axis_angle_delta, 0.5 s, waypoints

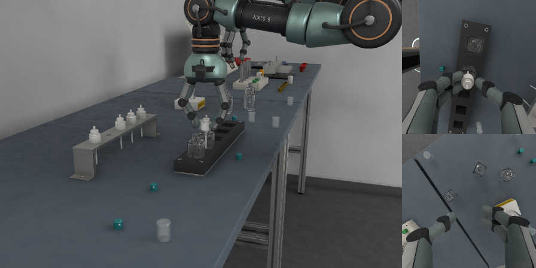R 557 -331 1012, 0 0 -100, 31 95 0, 45, tips 0 -32 145, 12 30 146, -12 30 147. L 406 216 933, 0 0 -100, 97 26 0, 21, tips 0 20 145, 12 -18 147, -12 -18 147. Base. Camera 20 1018 1164, 43 -86 -28, -90 -44 0

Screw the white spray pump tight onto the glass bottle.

right position: 0.0 0.1 0.0; gripper: 4.5; thumb: 0.0 0.0 0.0; index: 0.0 -0.1 0.0; middle: 0.0 0.0 0.0
left position: -0.1 0.2 0.2; rotation: 0.00 -0.01 1.00 48.6; gripper: 2.5; thumb: 0.0 0.1 0.0; index: 0.0 -0.3 0.0; middle: 0.0 -0.2 0.0
base: 0.0 0.0 0.0
